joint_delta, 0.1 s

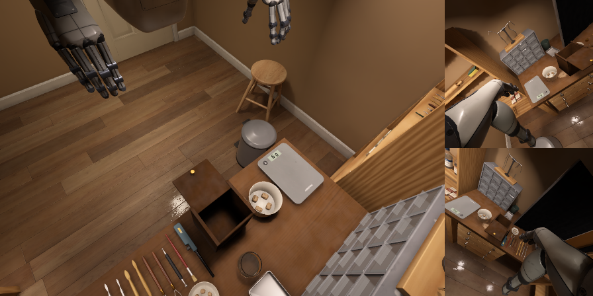R joints 49 96 -25 137 -95 77 -134, 349 -273 463, 0 0 -100, 100 0 0, 96, tips 15 -12 123, 21 106 124, 4 106 125, -13 107 122, -28 104 102. L joints 90 54 -70 134 67 -96 75, 394 130 440, 0 0 -100, -100 0 0, 96, tips 15 12 123, 21 -106 124, 4 -106 125, -13 -107 122, -28 -104 102. Torso joints 762. Camera 761 -328 755, -37 37 -85, 63 77 6

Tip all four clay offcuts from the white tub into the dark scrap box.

R477497536495508510498500 L510498501496510497498500 T478
